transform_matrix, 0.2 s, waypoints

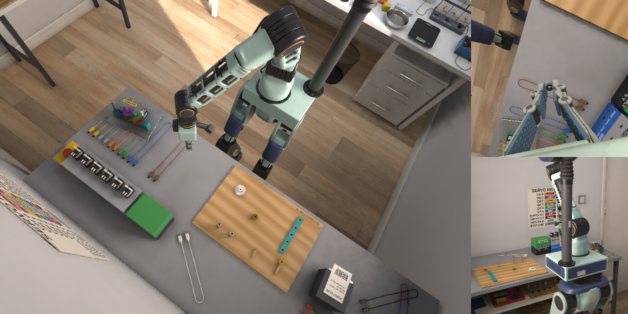R 415 -144 158, 0 0 -100, 81 59 0, 13. Base. Camera 781 187 1173, -39 -14 -91, -56 82 11
matrix: -0.592 0.806 -0.002 0.415 0.806 0.592 0.004 -0.144 0.004 0.000 -1.000 0.158; gripper: 0.013
base: 0.000 0.000 0.000

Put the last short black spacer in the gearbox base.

matrix: -0.591 0.807 0.000 0.417 0.807 0.591 -0.003 -0.205 -0.002 -0.002 -1.000 0.161; gripper: 0.009
